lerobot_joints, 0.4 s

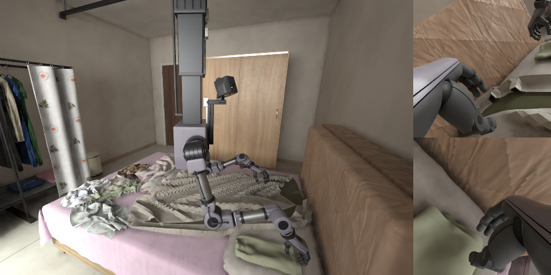R joints 11 7 93 4 -72 7, 529 -322 616, -8 2 -100, 99 -10 -8, 37, tips 15 21 124, 23 73 125, 5 74 125, -13 74 122, -34 75 110. L joints 0 15 119 53 -66 -36, 496 189 723, 30 -31 -90, -63 64 -43, 46, tips 14 -16 124, 23 -77 125, 5 -77 125, -13 -77 122, -34 -78 110. Torso joints 278. Base. Camera 132 -1010 1380, -5 97 -25, 100 5 1
{"right_j1.pos": 10.7, "right_j2.pos": 7.2, "right_j3.pos": 93.4, "right_j4.pos": 4.1, "right_j5.pos": -71.9, "right_j6.pos": 6.7, "right_grip.pos": 39, "right_thumb_x.pos": 15.1, "right_thumb_y.pos": 21.2, "right_thumb_z.pos": 124.4, "right_index_x.pos": 22.8, "right_index_y.pos": 73.1, "right_index_z.pos": 125.3, "right_middle_x.pos": 5.0, "right_middle_y.pos": 74.1, "right_middle_z.pos": 125.1, "right_ring_x.pos": -13.2, "right_ring_y.pos": 74.3, "right_ring_z.pos": 121.7, "right_little_x.pos": -34.0, "right_little_y.pos": 75.3, "right_little_z.pos": 109.6, "left_j1.pos": 0.3, "left_j2.pos": 14.5, "left_j3.pos": 118.6, "left_j4.pos": 52.9, "left_j5.pos": -65.9, "left_j6.pos": -36.0, "left_grip.pos": 48, "left_thumb_x.pos": 14.5, "left_thumb_y.pos": -16.1, "left_thumb_z.pos": 124.4, "left_index_x.pos": 23.2, "left_index_y.pos": -76.9, "left_index_z.pos": 125.1, "left_middle_x.pos": 5.0, "left_middle_y.pos": -77.5, "left_middle_z.pos": 125.5, "left_ring_x.pos": -13.5, "left_ring_y.pos": -77.3, "left_ring_z.pos": 121.9, "left_little_x.pos": -34.5, "left_little_y.pos": -77.6, "left_little_z.pos": 109.8, "t1.pos": 277.5, "forward.pos": 0.0, "left.pos": 0.0, "turn_left.pos": 0.0}

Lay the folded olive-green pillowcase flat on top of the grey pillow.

{"right_j1.pos": 14.1, "right_j2.pos": 5.3, "right_j3.pos": 87.5, "right_j4.pos": -1.1, "right_j5.pos": -70.4, "right_j6.pos": 11.9, "right_grip.pos": 40, "right_thumb_x.pos": 15.1, "right_thumb_y.pos": 20.1, "right_thumb_z.pos": 124.4, "right_index_x.pos": 22.8, "right_index_y.pos": 74.0, "right_index_z.pos": 125.3, "right_middle_x.pos": 5.0, "right_middle_y.pos": 73.6, "right_middle_z.pos": 125.1, "right_ring_x.pos": -13.4, "right_ring_y.pos": 74.6, "right_ring_z.pos": 121.7, "right_little_x.pos": -34.1, "right_little_y.pos": 74.4, "right_little_z.pos": 109.6, "left_j1.pos": 0.3, "left_j2.pos": 14.6, "left_j3.pos": 118.6, "left_j4.pos": 53.0, "left_j5.pos": -65.9, "left_j6.pos": -36.0, "left_grip.pos": 48, "left_thumb_x.pos": 14.5, "left_thumb_y.pos": -15.9, "left_thumb_z.pos": 124.4, "left_index_x.pos": 22.8, "left_index_y.pos": -76.9, "left_index_z.pos": 125.1, "left_middle_x.pos": 5.0, "left_middle_y.pos": -77.0, "left_middle_z.pos": 125.4, "left_ring_x.pos": -13.1, "left_ring_y.pos": -77.2, "left_ring_z.pos": 121.9, "left_little_x.pos": -34.7, "left_little_y.pos": -77.7, "left_little_z.pos": 109.8, "t1.pos": 277.5, "forward.pos": 0.0, "left.pos": 0.1, "turn_left.pos": 0.0}
